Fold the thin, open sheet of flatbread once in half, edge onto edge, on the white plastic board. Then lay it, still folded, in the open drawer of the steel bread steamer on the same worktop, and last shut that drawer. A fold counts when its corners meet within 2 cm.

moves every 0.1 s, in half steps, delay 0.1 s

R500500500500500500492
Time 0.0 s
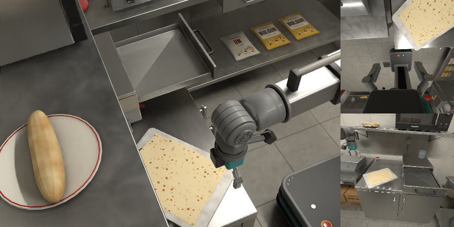C552 R520695356500600500464500593070e543646366

R493500510500490500500
R481500523500476500500
R468500539500462500500
R457500550501448501500
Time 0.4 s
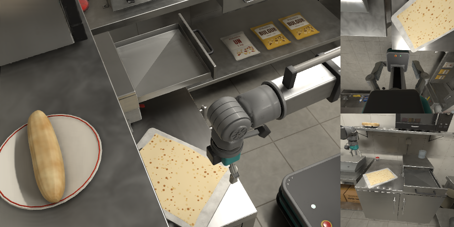C552 R517695359500600500452500588062e541646368

R454500553501444501500
R458500549501450501500
R468500539503460500500
R478500529503470500500
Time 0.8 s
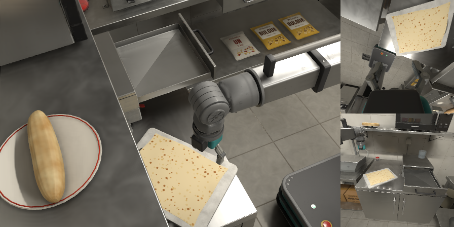C552 R508695369499600500425499566062e533646377

R488500516501482501500
hold
hold
hold
R500502500
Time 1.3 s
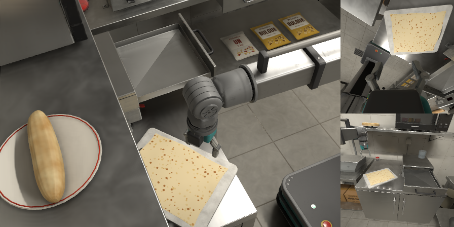C552 R505695373498600501416498554062e530646380

R500508500e499510501
R500518500e499520501
R500528500e499528501
R500538500e499536501
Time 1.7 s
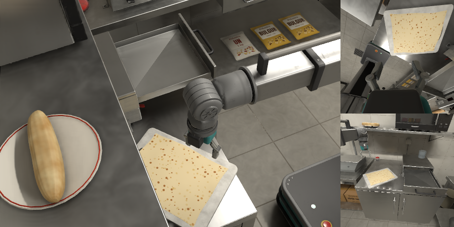C552 R505697373498600501416498554062e530648380

R500546500e499542501
R500552500e499544501
R501556501e499542501
R501556501e499542501
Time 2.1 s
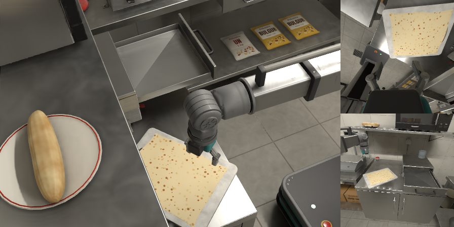C552 R505705373498600501416498554062e530657380

R500554500e499542501
R500556500e497542500
R500556500e499542501
R500556500e499542501
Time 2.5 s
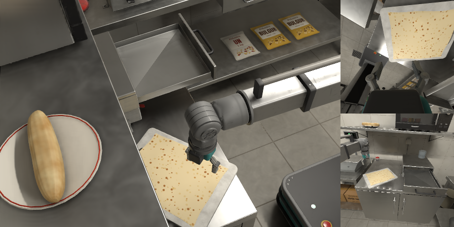C552 R505715374498600501416498554062e530667380

R500556500e499542501
R500556500e499542501
R500554500e500542500
R500554500e500544500
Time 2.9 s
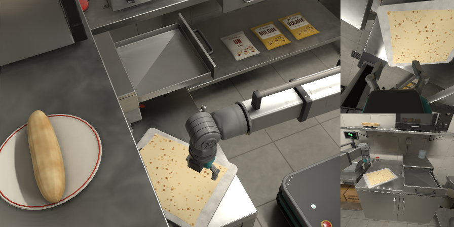C552 R505726374498600501416498554062e530677380

R500556500e500542500
R500556500e499542501
R500556500e499542501
R500556500e500542500
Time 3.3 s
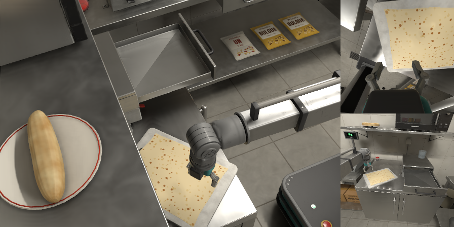C552 R505736374498600501416498554062e530687380

R500554500e500542500
R500554500e500542500
R500554500e500542500
R500554500e500542500
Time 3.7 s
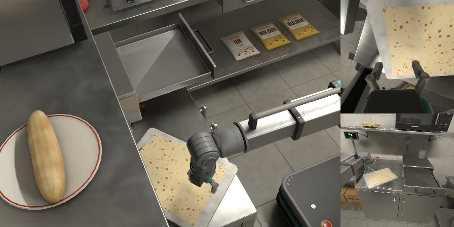C552 R505745374498600501416498554062e530697380

R500550500e500544500
R500540500e500540500
R501528501e500528500
R501512501e500514500
